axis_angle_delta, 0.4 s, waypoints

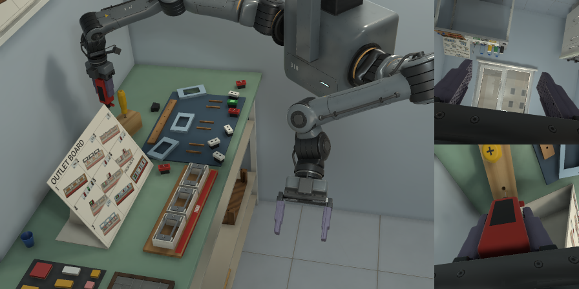R 493 -664 249, 1 1 -100, -40 92 1, 46. L 512 431 420, 66 56 -50, -64 77 0, 94. Base. Camera 1136 1103 1403, -42 -66 -62, -81 58 -7

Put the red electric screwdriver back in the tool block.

right position: 0.3 -0.5 -0.4; rotation: -0.99 -0.10 0.07 0.3; gripper: 3.7
left position: 0.0 0.0 0.0
base: 0.0 0.0 0.0
